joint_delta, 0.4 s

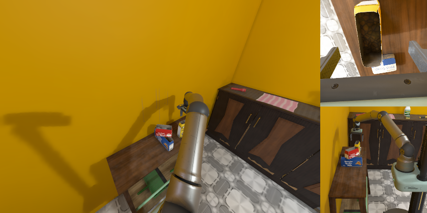R joints 59 55 15 59 -14 68 -127, 462 -526 920, 0 0 -100, 99 -14 0, 110. Torso joints 505. Base. Camera 4 97 1536, 67 -50 -55, -60 -80 0

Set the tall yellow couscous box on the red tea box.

R501527494540493434508500
